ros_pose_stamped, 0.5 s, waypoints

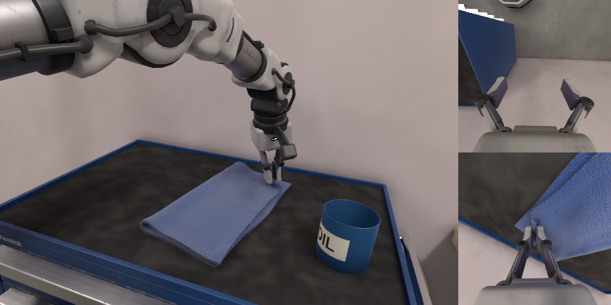R 774 -444 33, 26 -7 -96, -54 81 -21, 6. L 564 247 198, 0 0 -100, 0 100 0, 96. Camera 150 -551 321, 88 30 -36, 34 -94 5
right_pose: {position: {x: 0.7737, y: -0.4435, z: 0.0332}, orientation: {x: -0.297, y: 0.945, z: -0.075, w: 0.116}}
right_gripper: {position: 0.0062}
left_pose: {position: {x: 0.5641, y: 0.2469, z: 0.1983}, orientation: {x: 0.000, y: -1.000, z: 0.000, w: 0.001}}
left_gripper: {position: 0.0960}

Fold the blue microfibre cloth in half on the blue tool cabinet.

right_pose: {position: {x: 0.7742, y: -0.4422, z: 0.0284}, orientation: {x: -0.296, y: 0.945, z: -0.077, w: 0.118}}
right_gripper: {position: 0.0074}
left_pose: {position: {x: 0.5637, y: 0.2472, z: 0.1984}, orientation: {x: 0.000, y: -1.000, z: 0.000, w: 0.000}}
